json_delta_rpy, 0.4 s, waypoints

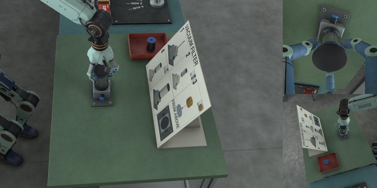R 581 -36 129, 0 0 -100, -99 -13 0, 52, tips 0 -34 146, 29 17 146, -30 17 146. Camera 925 -907 1201, -12 60 -79, 96 28 6

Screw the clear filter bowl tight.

{"arm": {"position": {"x": -0.3, "y": 0.2, "z": 1.2}, "rotation": {"roll": 0.0, "pitch": 0.0, "yaw": 0.1}, "grip": 0.38, "thumb": {"thumb_x": 0.0, "thumb_y": -2.2, "thumb_z": 0.1}, "index": {"index_x": 2.1, "index_y": 1.2, "index_z": 0.1}, "middle": {"middle_x": -2.2, "middle_y": 1.1, "middle_z": 0.2}}}
